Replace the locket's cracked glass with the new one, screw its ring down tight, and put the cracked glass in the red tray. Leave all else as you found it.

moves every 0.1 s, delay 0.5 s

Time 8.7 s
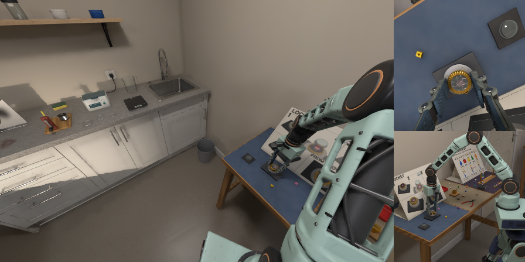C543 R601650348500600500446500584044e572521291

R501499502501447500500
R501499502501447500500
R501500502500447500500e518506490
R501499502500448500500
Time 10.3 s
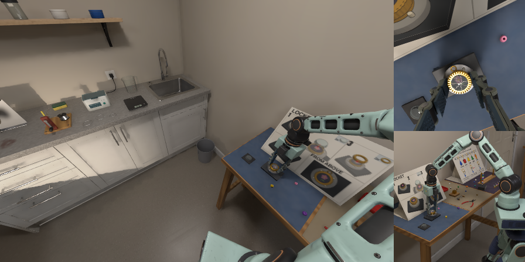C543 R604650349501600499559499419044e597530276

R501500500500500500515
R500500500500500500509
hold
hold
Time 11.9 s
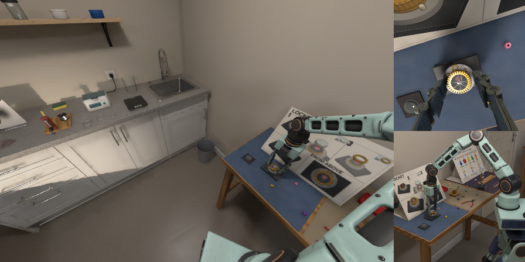C543 R604650348500600499536499407053e595529277

R500499500500553500500
R500499501500553500500
R500500500500552500500
R500500500500552500500e488497507
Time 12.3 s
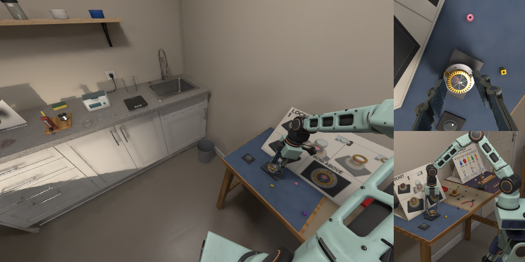C543 R603650348500600500458500409053e588525281

R500500500499553500500
R500500500499553500500
R500500501500553500500
R500500500500553499500
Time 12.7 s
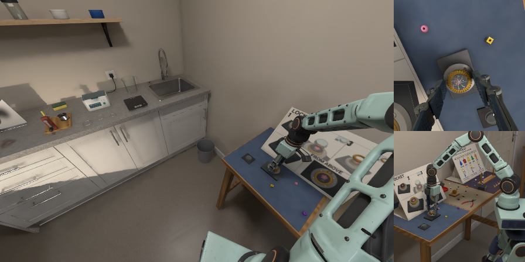C543 R602650348499600500406500467053e581522285

R500500499500552500500
R500500500500552500500
R501500500500553500500
R500500500500553500500
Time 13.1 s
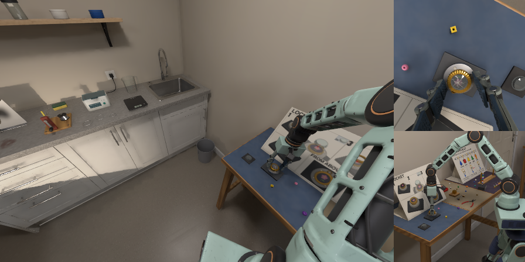C543 R602650348499600500411499545053e575521289

R500500500500553500500
R500500500500553500500
R500501500500552500500
R500501500500553500500e488502507
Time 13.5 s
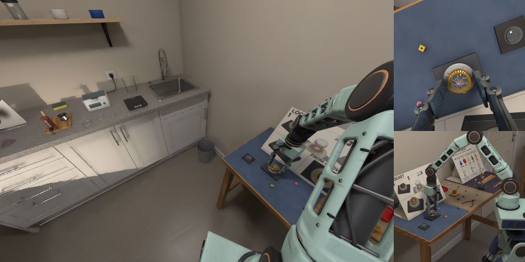C543 R602650349500600500470499595053e569521293

R499500500500552500500
R500500499499553500500
R500500500499553500500
R500500501500553499500
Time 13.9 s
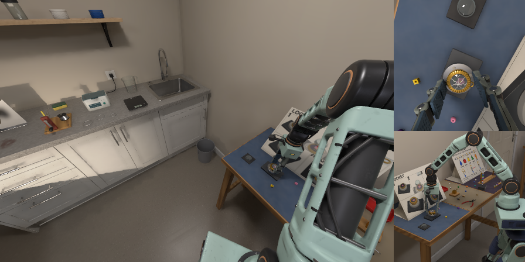C543 R602650350500600501548499588053e563521296

R500500500500553499500
R500500499500552500500
R500500500500548500500
R500500500500531500500
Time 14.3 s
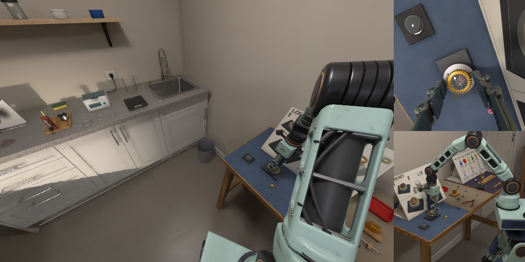C543 R603650349500600500597500526053e557522300

hold
hold
R500500500500500500500
hold
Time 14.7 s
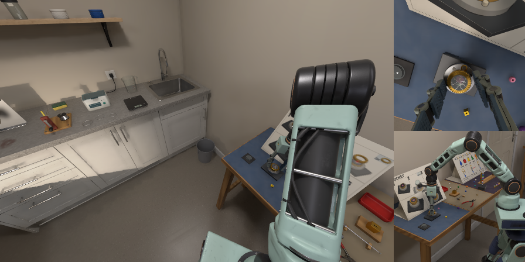C543 R603650349500600500587500451053e550524304

hold
R500500500500500500482
hold
hold
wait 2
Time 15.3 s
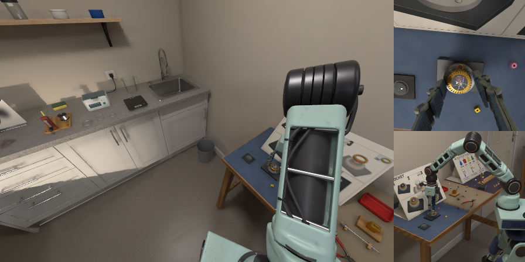C543 R603650349500600500582500443053e549525305

hold
R500500500500497500500
R500500500500486500500
R500500500500473500500
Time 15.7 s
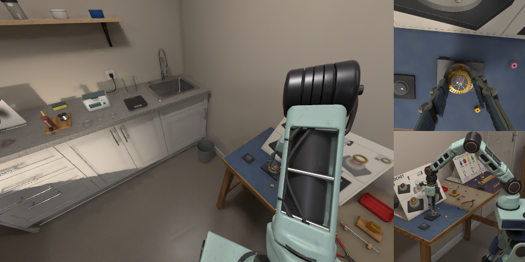C543 R603650349500600500582500442044e549525305

R500500499500459500500
R500500499500451500500e516494490
R500500499500447500500
R500500500500446500500
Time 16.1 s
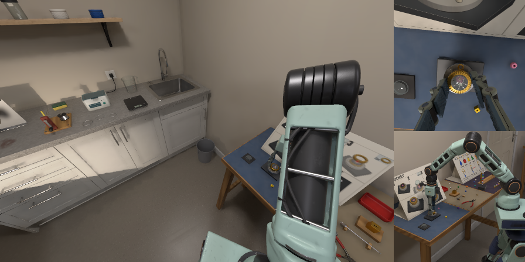C543 R603650349500600500584500446043e550525304

R500500500500446500500
R501500500500446500500
R501500500500445500500
R501500500500446500500
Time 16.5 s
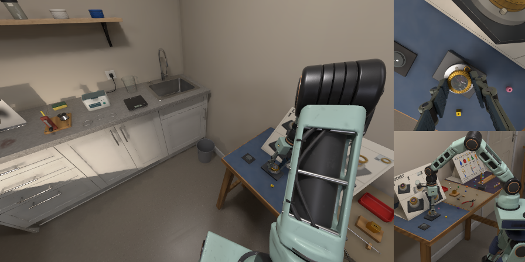C543 R603650349500600500600500507043e556522300

R501500500500446500500
R501501500500446500500
R501500500500445500500
R501500500500445500500
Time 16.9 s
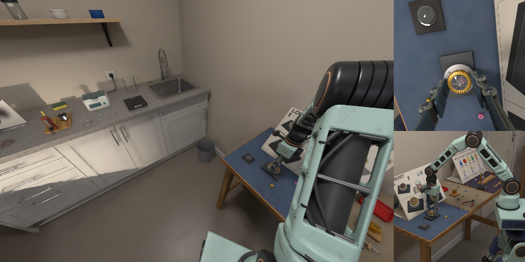C543 R602650350500600500562500578043e562521297

R501501500500446500500e518501490
R501501501500447500500
R501501501500446500500
R501501501500446500500
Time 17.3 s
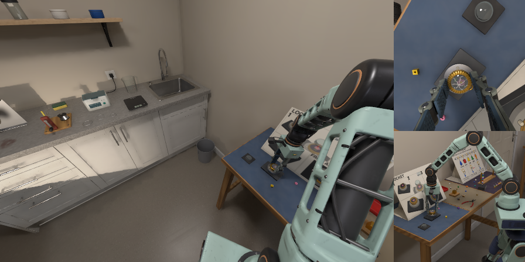C543 R601650349500600500485500599043e568521293

R501501501500446500500
R501501501500446500500
R500501501500446500500
R500500501500446500500
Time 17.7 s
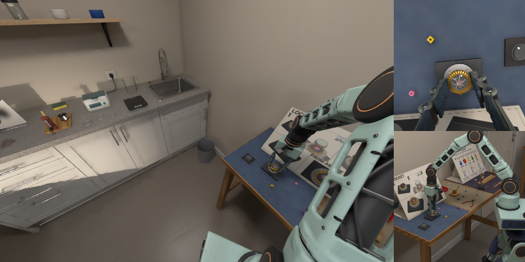C543 R601650348500600500417500556043e575521289

R500500501500445500500
R500500501500446500500
R500501501500446500500
R500501500500446500500e519509490
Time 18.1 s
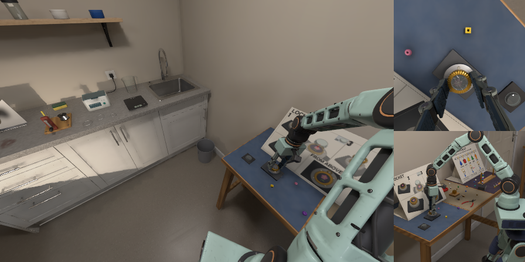C543 R602650347500600500403500477043e581522285

R500501500500446501500
R500501500500446501500
R500501500500446500500
R500501500500446500500
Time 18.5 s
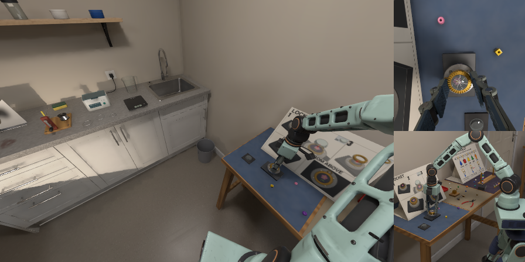C543 R603650347500600499450500413043e587525281

R500501500500445500500
R500501500500449500500
R501501500499469500500
hold
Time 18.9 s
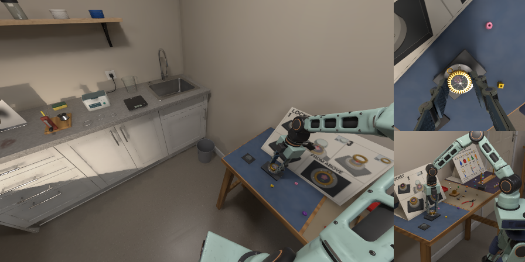C543 R603650348500600500530500405043e595529277

R501501500500499500500
hold
R501501500500500500515
R501501500500500500509
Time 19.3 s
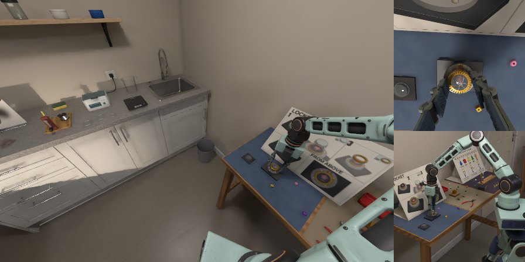C543 R603650349501600500588500452043e601533274

hold
hold
hold
hold
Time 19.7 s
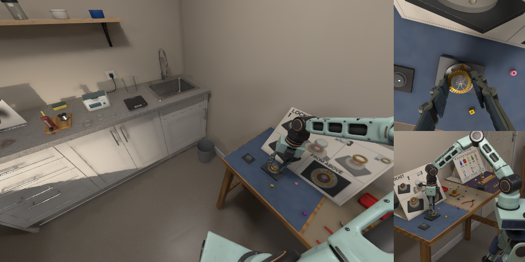C543 R603650349500600500589500455043e601533274

R499500500500504500500
R499500500500523500500
R500500500500542500500
R500500500500551500500
R500500500500553500500e486491507
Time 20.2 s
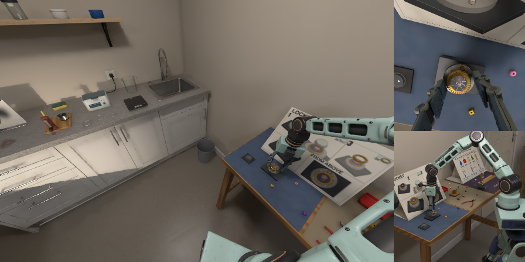C543 R604650349500600500589500455053e601533274

R500500500500553500500
R500500499500553500500
R500499500500553500500
R499499500500552500500
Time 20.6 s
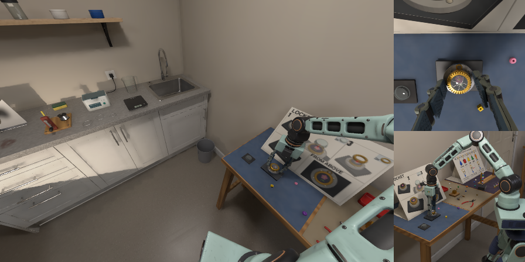C543 R604650349500600500563500422053e596530277

R500500500500552500500
R500500500499553500500
R500500501500553500500
R500499501500552500500
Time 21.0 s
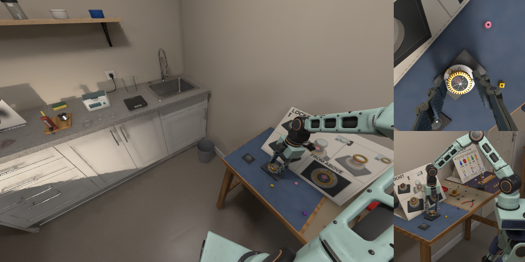C543 R603650348500600500487500401053e590526280

R500499500500553500500
R500500500500552500500
R500501500500553500500e488498508
R500501500500553500500
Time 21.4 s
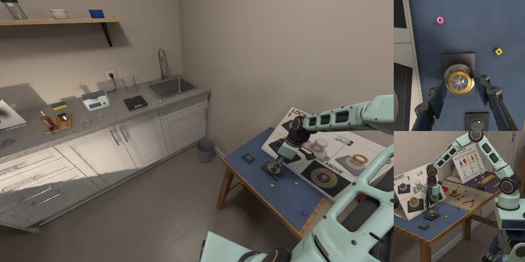C543 R602650348499600500420499441053e583523284

R500500500500553500500
R499500500500553500500
R500500500500553500500
R500500500500553500500
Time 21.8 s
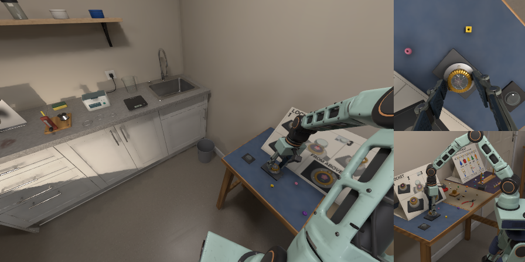C543 R602650348499600501401499516053e577521288

R500500500500552500500
R500500500500552500500
R500500500500552500500
R500500500500552500500
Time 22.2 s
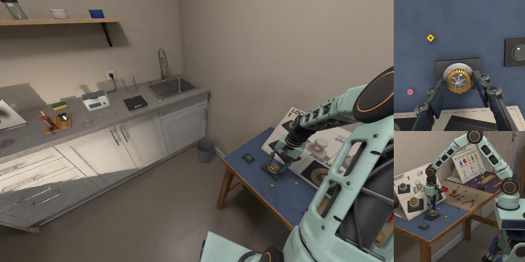C543 R601650349500600501444499583053e570521292

R500500500500553500500e489502508
R500500500500552500500
R500500499500552500500
R499500499500552500500
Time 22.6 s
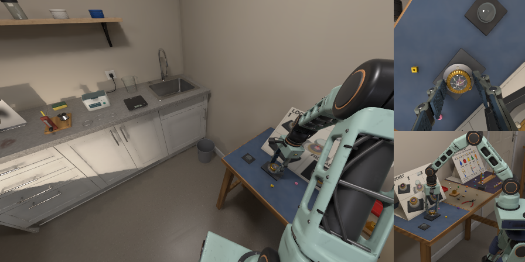C543 R602650349500600501520499598053e564521295

R500500500500553500500
R501500500500553500500
R500500500500553500500
R500500500500549500500
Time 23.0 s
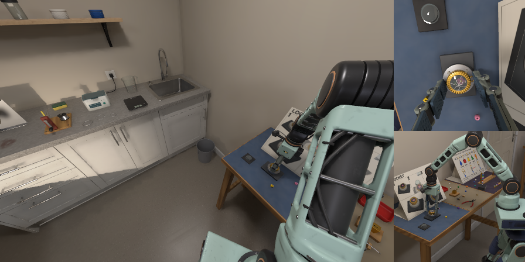C543 R603650350501600501584499554053e558522299

R500500500500530500500
R500501500499510500500
hold
R500500500500500500500
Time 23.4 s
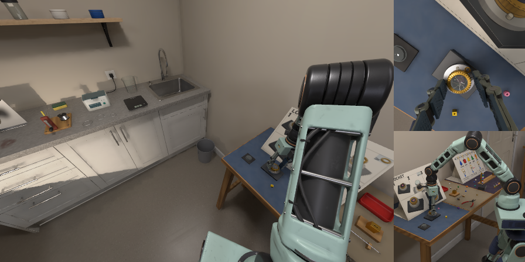C543 R603650349500600500597500476053e552524303

R500499500500500500483
hold
hold
hold
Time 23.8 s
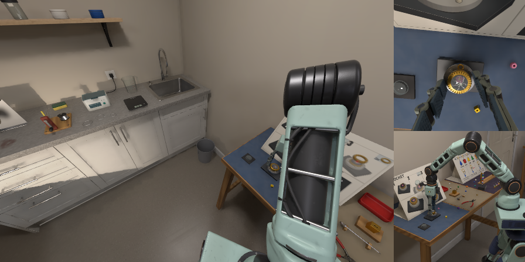C543 R603650349500600499582499443053e549525305

hold
hold
R500501500500498500500
R500500500500486500500
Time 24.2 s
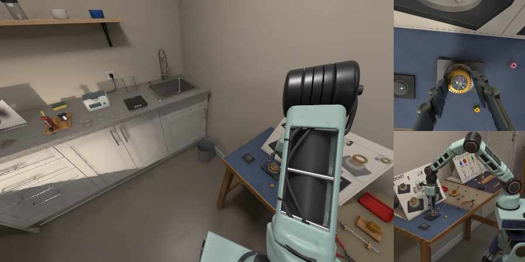C543 R603650349500600499582499443044e549525305

R500500500500472500500
R500501500500460500500
R500501500500451500500
R500501500500447500500
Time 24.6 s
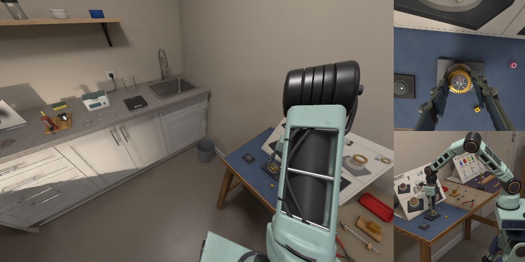C543 R603650349500600499583499444044e550525305

R500501500500445500500e518495488
R500501500500445500500
R501501500500445500500
R501501500500446501500
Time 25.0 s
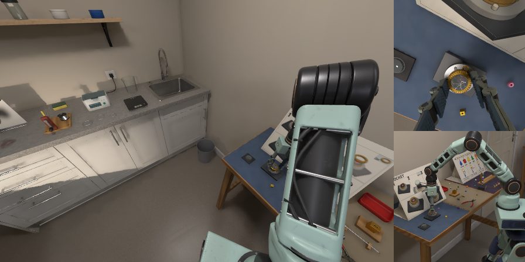C543 R603650349501600500600499497044e554523302

R501501500500446501500
R501501500500446500500
R501501500500446500500
R501502500500446501500
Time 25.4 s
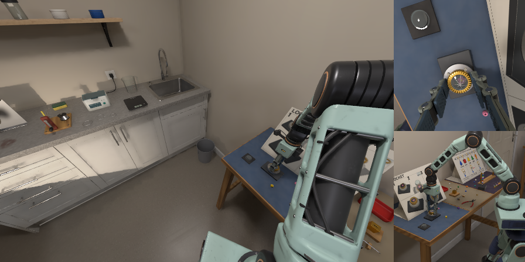C543 R602650350501600500570499572044e561521297

R501502501500446501500
R501502501500446500500
R501502501500446500500
R501501501500446500500
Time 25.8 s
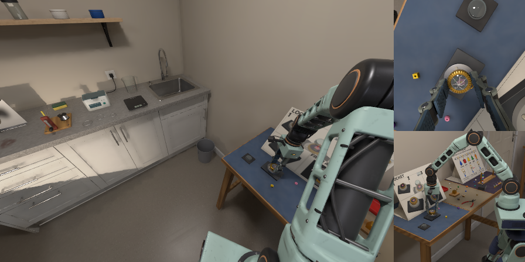C543 R602650349501600500495500600044e567521294

R501501501500446500500
R501501501500446500500e518503490
R500501501500446500500
R500501501500445500500
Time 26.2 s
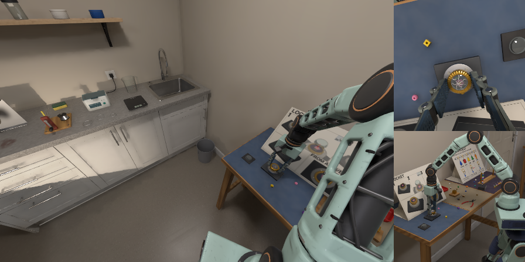C543 R601650348500600500423500564044e573521290

R500501501500446500500
R500501501501446500500
R500501500501446501500
R500501500500446501500
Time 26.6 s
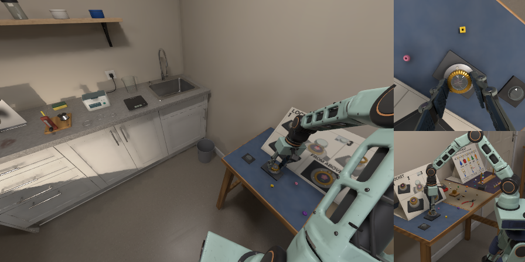C543 R602650348500600500401500488044e580522286

R500501500500446500500
R500501500500446500500
R500501500500447500500
R500501500500446500500
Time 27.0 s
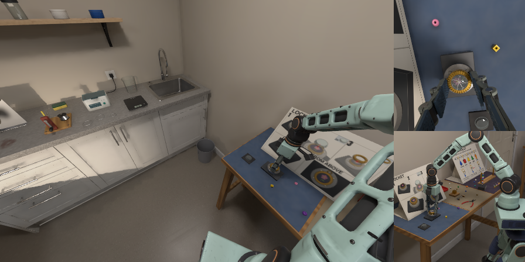C543 R603650348500600500442500418044e586524282

R500501500500445500500e520513490
R500501500500446500500
R500500500499451500500
R500499500499470500500
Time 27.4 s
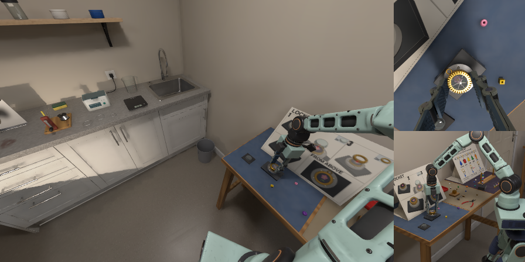C543 R603650348500600500520500402044e593527278

R500498500500489500500
hold
hold
hold
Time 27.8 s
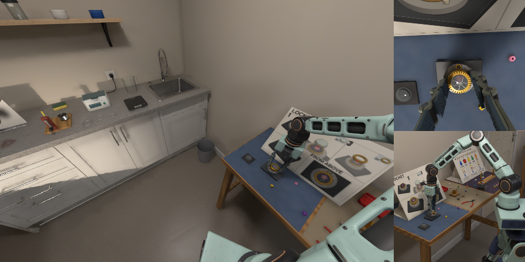C543 R603650349501600500584499446044e600532274

R499495500
R499489499500501501500
R502486492500508500500
R507486483500516500500
R510490471500524500500
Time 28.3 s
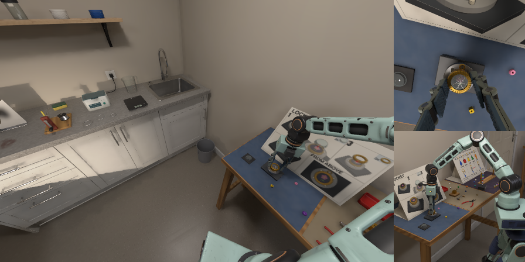C543 R603649349501600500589499455044e601533273

R513496462500529501500
R515504458499531501500
R515512460499532500500
R512522471499531500500
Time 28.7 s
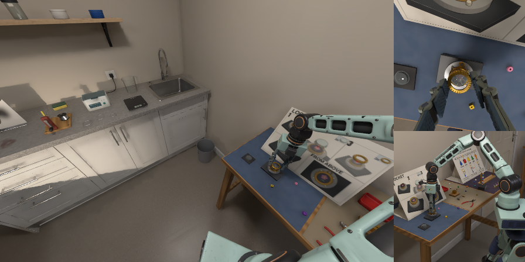C543 R604645346501600500585499447044e598528269

R507528482500530500500
R504527491500526500500
R502522496499520500500
R500515499499511500500
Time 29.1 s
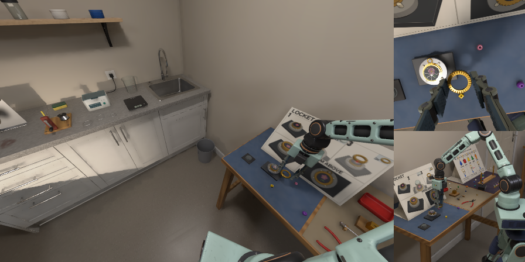C543 R610644330500600500555500416044e594521260

R500510500
R500505499
hold
hold
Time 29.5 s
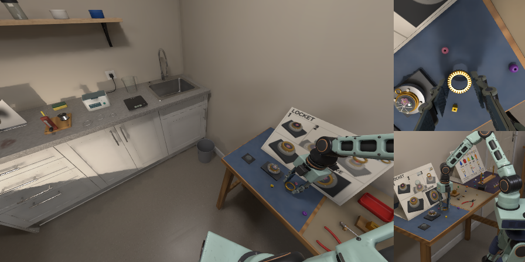C543 R613656322499600500515500401044e595523264

R500501500500500499515
R500501500500500499509
R500500501
hold
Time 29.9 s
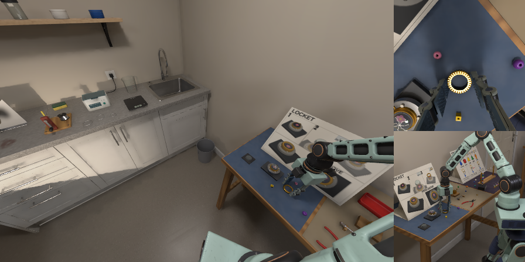C543 R613659322499600499509499400044e596524265

R500499500
R499496500
R499490500
R500482501500498500500
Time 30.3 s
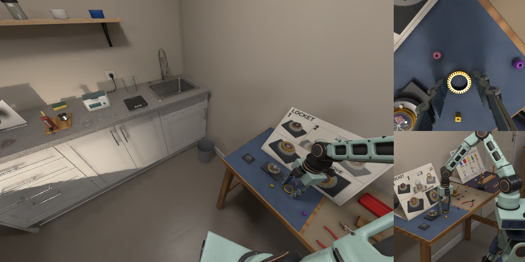C543 R613660322500600499509499400053e596524265

R499476504500495500500
R497472512500495501500
R493472521500495501500
R489480530500495500500
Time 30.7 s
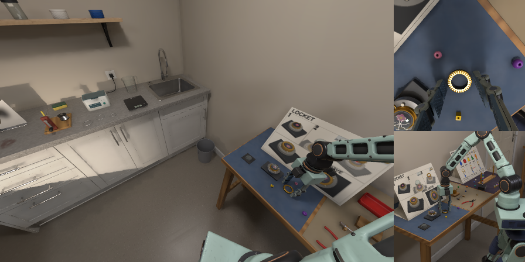C543 R612657322500600499509499400053e595523265

R486489536500494500500e502508517
R487496536500494500500
R490501531500495500500
R491504525500495500500
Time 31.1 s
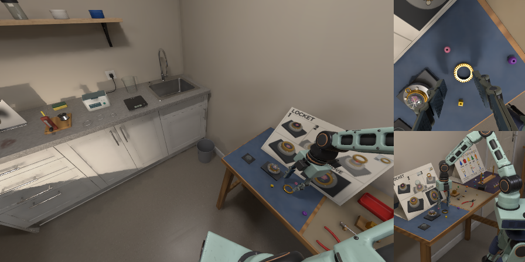C543 R611646327500600499516500401053e591519263

R493505519501495500500
R495505512
R497506506
R499504502500500500500
